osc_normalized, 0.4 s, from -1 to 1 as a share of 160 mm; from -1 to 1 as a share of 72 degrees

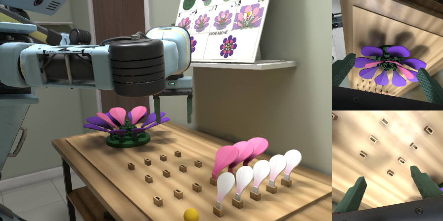R 464 -313 148, 1 2 -100, -77 64 0, 80. L 401 203 226, 2 -44 -90, 100 8 -2, 110. Base. Camera 4 -1014 351, 52 83 -21, 84 -53 -4

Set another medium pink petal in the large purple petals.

[0.178, -0.692, 0.001, -0.005, 0.004, -0.442, -0.45, 0.000, 0.000, 0.000, 0.000, 0.000, 0.000, -1.00, 0.000, 0.000, 0.000]
